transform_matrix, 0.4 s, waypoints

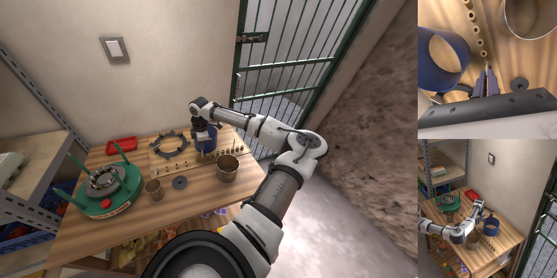R 729 -55 116, 0 0 -100, -100 -10 0, 5. Base. Camera 252 -13 616, 72 -12 -68, -16 -99 0
matrix: 0.096 -0.995 0.005 0.729 -0.995 -0.096 -0.005 -0.055 0.005 -0.004 -1.000 0.116; gripper: 0.005
base: 0.000 0.000 0.000

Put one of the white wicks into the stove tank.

matrix: 0.099 -0.995 0.002 0.727 -0.995 -0.099 -0.004 -0.048 0.004 -0.002 -1.000 0.180; gripper: 0.000
